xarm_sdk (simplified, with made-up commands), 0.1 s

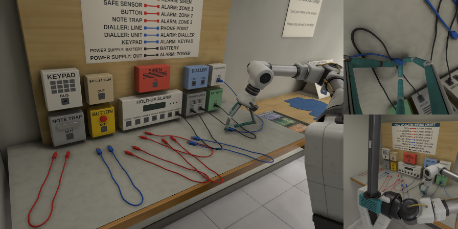R 529 -183 12, 30 16 -94, 82 45 34, 17, tips 0 -19 167, 12 6 201, -11 5 201. Base. Camera -26 717 495, 67 -63 -39, -67 -74 5
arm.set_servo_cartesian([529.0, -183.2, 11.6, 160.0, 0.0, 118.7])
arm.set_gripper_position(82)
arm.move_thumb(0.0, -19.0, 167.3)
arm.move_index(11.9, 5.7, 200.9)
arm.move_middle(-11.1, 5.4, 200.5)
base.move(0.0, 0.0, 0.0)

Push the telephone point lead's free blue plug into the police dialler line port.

arm.set_servo_cartesian([551.6, -170.4, 22.0, 160.1, -0.1, 112.3])
arm.set_gripper_position(11)
arm.move_thumb(0.0, -18.6, 167.5)
arm.move_index(-1.8, 3.4, 196.8)
arm.move_middle(2.6, 3.8, 196.5)
base.move(0.0, 0.1, 0.0)
